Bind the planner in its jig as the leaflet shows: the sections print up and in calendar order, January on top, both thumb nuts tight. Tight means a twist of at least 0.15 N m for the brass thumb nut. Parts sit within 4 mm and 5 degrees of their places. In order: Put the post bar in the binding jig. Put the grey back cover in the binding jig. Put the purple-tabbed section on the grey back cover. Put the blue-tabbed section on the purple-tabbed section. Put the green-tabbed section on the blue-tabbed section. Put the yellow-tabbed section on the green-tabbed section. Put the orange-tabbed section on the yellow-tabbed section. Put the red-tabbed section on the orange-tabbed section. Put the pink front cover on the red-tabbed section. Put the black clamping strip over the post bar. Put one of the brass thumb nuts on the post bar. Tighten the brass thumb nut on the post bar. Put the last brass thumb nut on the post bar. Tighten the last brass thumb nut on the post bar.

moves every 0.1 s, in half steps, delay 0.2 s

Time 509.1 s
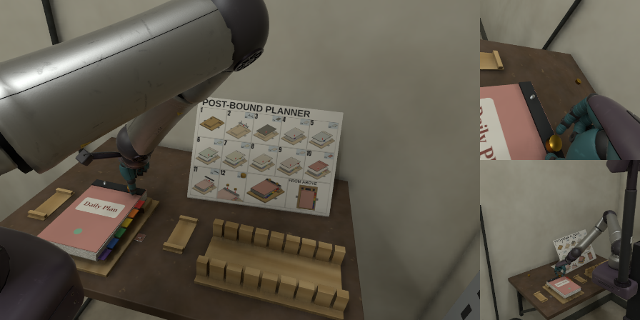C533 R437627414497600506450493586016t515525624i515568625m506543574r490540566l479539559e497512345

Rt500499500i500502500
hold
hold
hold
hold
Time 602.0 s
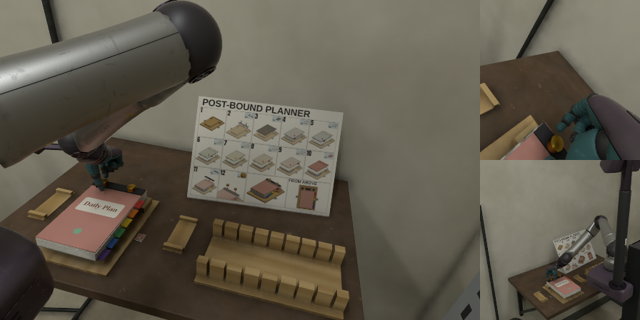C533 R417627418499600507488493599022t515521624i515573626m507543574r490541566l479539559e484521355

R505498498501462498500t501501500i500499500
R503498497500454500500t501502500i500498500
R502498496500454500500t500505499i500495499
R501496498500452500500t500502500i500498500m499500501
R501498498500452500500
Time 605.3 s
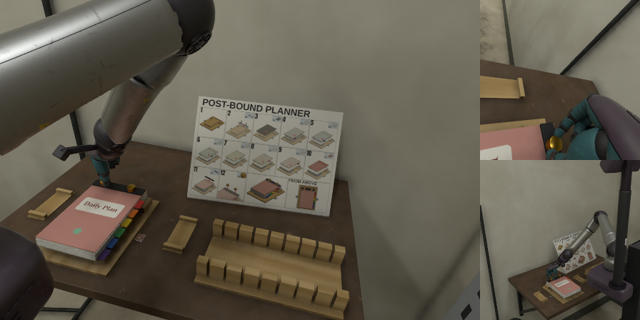C533 R418627418496600506441493580007t515530624i516562626m506544570r490540561l479539555e482512354

Rt502524491i503474489m500500497r500500497l500501498
Rt501516495i502482494m500500497
Ri501482493m500500497r500501498l500501498
R499500497500502500500t503520493i499478491m500500497
R501500498500514500500t504518494i501480492r499501498l500501499
R503498499500530500500t505522492i503477490m500501498e513520495
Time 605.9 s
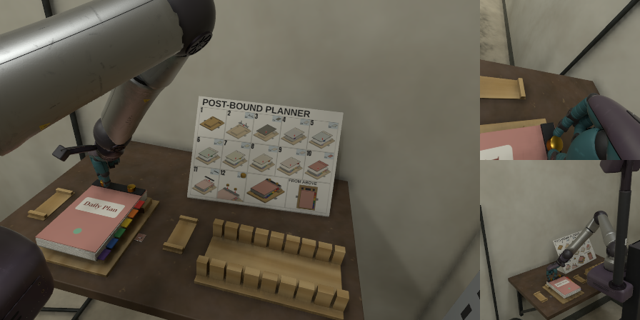C533 R417627418496600506441493580007t513531624i516561626m507544565r491541558l479540552e482512354

R503498499502542501500t506526490i504473488r499501499l500501499
R503498499502546501500t506529488i506470486l500501499
R503500499500548500500t505528489i505472488r500502499
R503500499501548498500t505529488i506471486
R503500499501536498500t506532486i506468484
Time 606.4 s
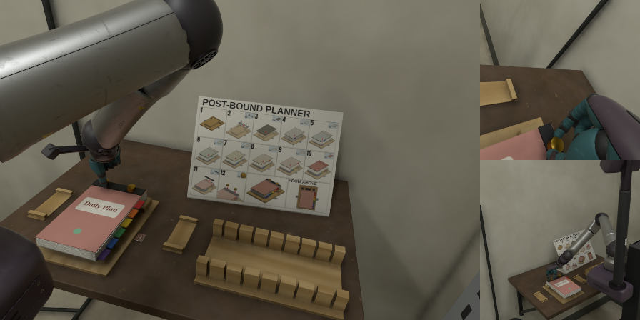C533 R417627418497600507461493592006t515531624i516561625m507545563r490542556l478542551e485517353

Rt507536483i506465481
R505500498
R505500498500504500500
Rt509536483
hold
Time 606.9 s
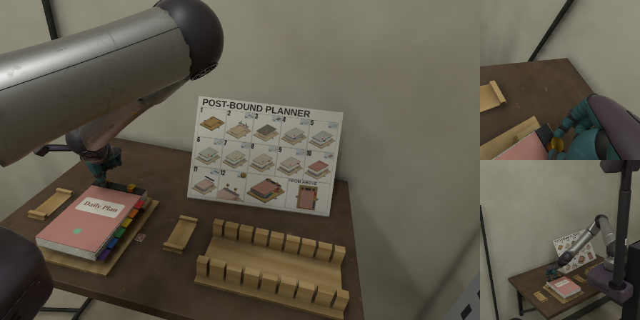C533 R417627418499600507476493597006t513531624i516560625m507545563r490543556l478542551e485520354

R505500498500504500500
R505500498500514500500
R507500499500524500500
R507500499500524500500
hold
Rt511536483
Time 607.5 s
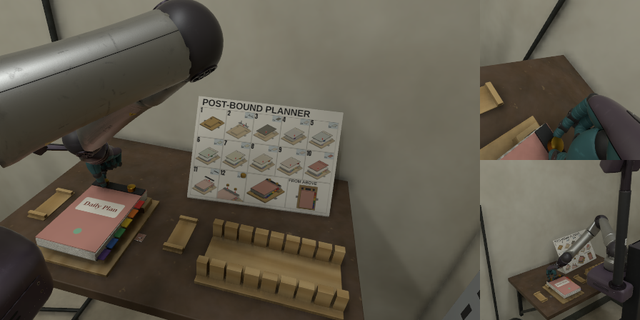C533 R417627418499600507484493598006t512531624i517560625m507545563r490543556l478542551e484521354

R509500500501504498500
hold
Rt513536483
hold
R505500498
R504500500t506527489i504473488
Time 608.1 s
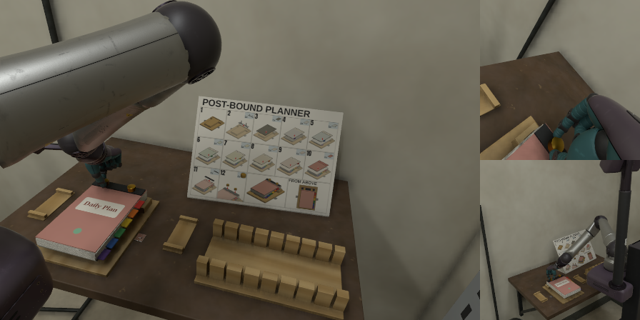C533 R417627418499600507487493599006t513532624i517560625m507545563r490543556l478542551e484521355

R507502494t492493503i501495498
Rt489476509i500507502
Rt489476507i500509501
Rt489475507i500509501
Rt487465506i499513500m500499505r500498504l500498504
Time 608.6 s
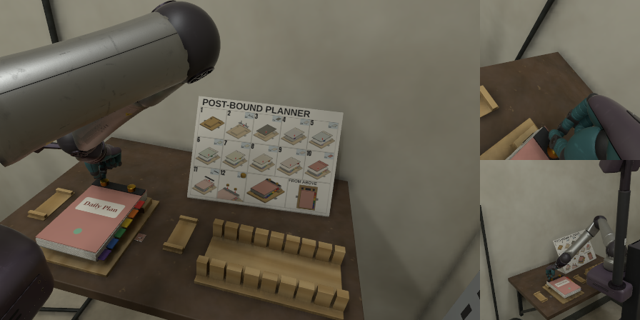C533 R416627419499600508488492599000t525550618i517559625m507545563r490543556l478542551e484521355

Rt486461506i499509500m500500506r500499503l500499503
Rt485457505m500500506r500498507l501498506
Rt483455504m500500506r500500504
Rt482457502m500499505r500500504l500500503
Rt500500501m500499504r500500502l500500502
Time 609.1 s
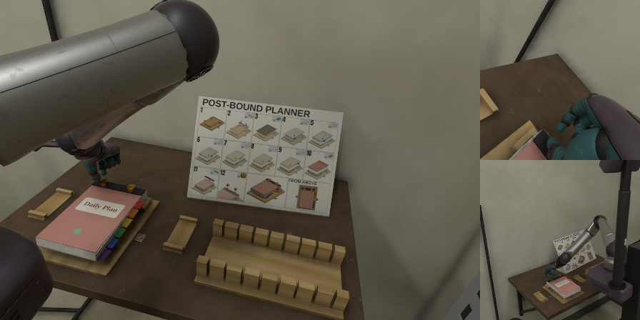C533 R417626419500600507488493599021t516522623i516572625m507544569r490541561l479540555e484521355

Rt506517501i499500500r500500502l500500502
Rt508521502
Rt505513500r500500502
Rr500499501
Rr500499501
